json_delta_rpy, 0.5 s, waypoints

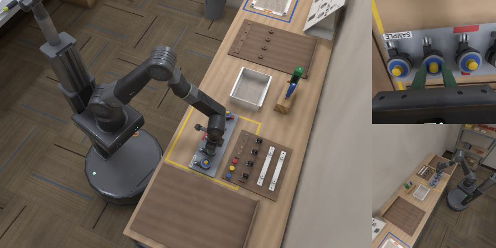R 561 204 847, 0 0 -100, -27 96 0, 31. Base. Camera 865 -378 2189, -32 39 -86, 77 64 0

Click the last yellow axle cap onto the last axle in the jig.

{"arm": {"position": {"x": -4.4, "y": -2.1, "z": 42.1}, "rotation": {"roll": -0.1, "pitch": 0.1, "yaw": 0.0}, "grip": 0.65}}
